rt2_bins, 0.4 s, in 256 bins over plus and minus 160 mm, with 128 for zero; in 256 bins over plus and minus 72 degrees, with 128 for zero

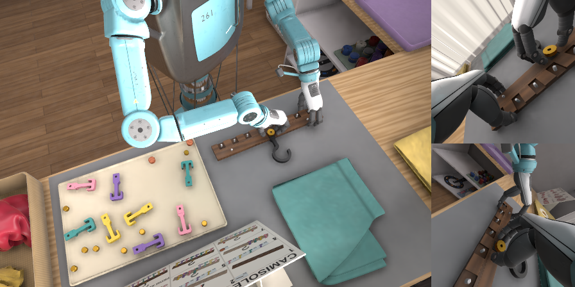R 432 -92 30, 0 -1 -100, 56 83 -1, 34, tips 15 22 124, 24 71 125, 7 71 125. L 487 43 17, 0 0 -100, -88 47 0, 50, tips 15 -15 124, 21 -79 126, 4 -80 125. Base. Camera 651 -587 880, -34 35 -87, 77 63 -5

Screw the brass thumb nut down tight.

0 128 128 128 128 128 204 163 128 128 128 128 128 128 128 128 128 128 128 128 128 128 128 162 128 128 128 128 128 128 128 128 128 128 128 128
